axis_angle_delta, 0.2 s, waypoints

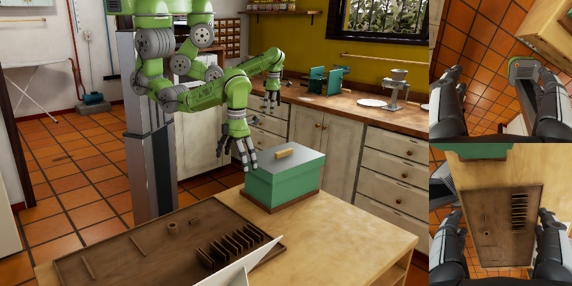R 448 -325 261, 0 0 -100, 85 -53 0, 126, tips 19 -74 147, 18 74 147, -18 74 147, -18 -74 147. L 395 354 256, 0 0 -100, 0 -100 0, 126, tips 18 74 147, 18 -74 147, -18 -74 147, -18 74 147. Base. Camera 787 -1255 725, -38 85 -38, 92 40 -1

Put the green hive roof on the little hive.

done
